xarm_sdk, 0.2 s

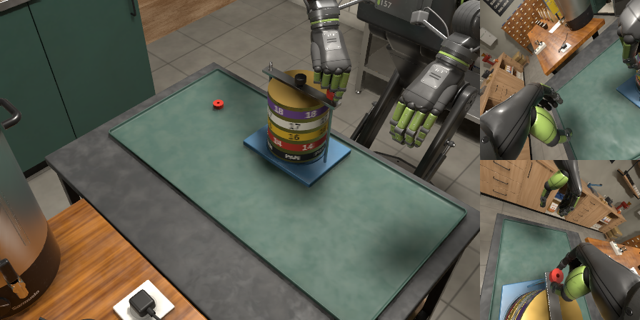R 512 105 244, 0 0 -100, 55 83 0, 14, tips 14 26 124, 15 64 126, 6 45 63, -10 43 56, -22 42 51. L 522 299 263, 0 0 -100, -100 6 0, 53, tips 15 -13 124, 21 -81 125, 4 -80 125, -13 -80 122, -27 -83 110. Camera 1241 614 899, -47 -54 -70, -73 68 -3
right.set_servo_cartesian([511.8, 105.5, 244.1, -179.8, -0.1, 146.4])
right.set_gripper_position(121)
right.move_thumb(14.5, 25.6, 124.3)
right.move_index(15.1, 64.0, 125.8)
right.move_middle(6.2, 44.6, 62.8)
right.move_ring(-9.9, 42.8, 56.0)
right.move_little(-21.9, 41.8, 50.6)
left.set_servo_cartesian([521.6, 299.4, 262.7, -179.9, 0.1, -93.7])
left.set_gripper_position(467)
left.move_thumb(15.1, -12.7, 123.9)
left.move_index(20.7, -80.7, 125.4)
left.move_middle(4.4, -80.2, 125.3)
left.move_ring(-12.9, -80.3, 121.8)
left.move_little(-27.1, -82.5, 109.6)

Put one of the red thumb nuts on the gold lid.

right.set_servo_cartesian([511.2, 104.5, 238.4, -179.8, -0.1, 146.4])
right.set_gripper_position(3)
right.move_thumb(15.3, 40.4, 120.4)
right.move_index(17.4, 49.1, 121.4)
right.move_middle(6.2, 44.1, 63.1)
right.move_ring(-10.0, 42.6, 56.0)
right.move_little(-21.6, 41.8, 50.5)
left.set_servo_cartesian([521.5, 299.2, 262.8, -179.8, 0.2, -93.7])
left.set_gripper_position(466)
left.move_thumb(15.2, -12.1, 124.0)
left.move_index(20.7, -80.5, 125.4)
left.move_ring(-12.9, -80.5, 121.8)
